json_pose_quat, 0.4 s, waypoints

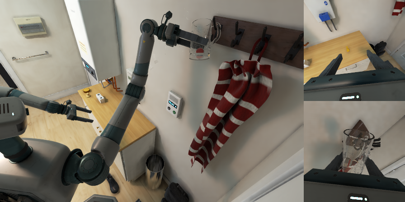R 490 -648 906, -26 -95 -16, -82 13 56, 78. L 557 51 285, 38 -66 -64, -86 -50 0, 100. Camera -157 -482 1099, 77 6 -64, 10 -99 3
{"right": {"position": [0.490, -0.648, 0.906], "rotation": [0.610, 0.621, -0.439, 0.225], "gripper": 0.078}, "left": {"position": [0.557, 0.051, 0.285], "rotation": [0.212, 0.786, -0.451, 0.367], "gripper": 0.100}}

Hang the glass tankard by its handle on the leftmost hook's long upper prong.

{"right": {"position": [0.492, -0.650, 0.902], "rotation": [0.614, 0.617, -0.434, 0.231], "gripper": 0.069}, "left": {"position": [0.557, 0.051, 0.286], "rotation": [0.212, 0.786, -0.451, 0.366]}}
